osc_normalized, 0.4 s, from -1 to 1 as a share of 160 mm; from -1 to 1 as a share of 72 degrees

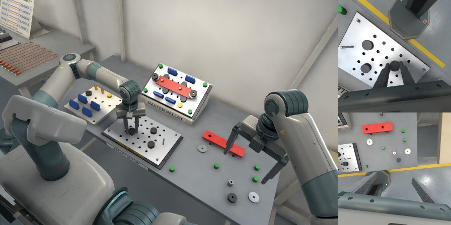R 402 -422 312, 0 0 -100, -25 -97 0, 128. L 459 93 60, 0 0 -100, -71 71 0, 35. Base. Camera -45 -347 867, 64 31 -71, 52 -85 9

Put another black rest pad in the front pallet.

[0.000, 0.000, 0.000, 0.000, 0.000, 0.000, -1.00, -0.001, 0.004, -0.036, 0.000, 0.000, 0.000, 1.00, 0.000, 0.000, 0.000]
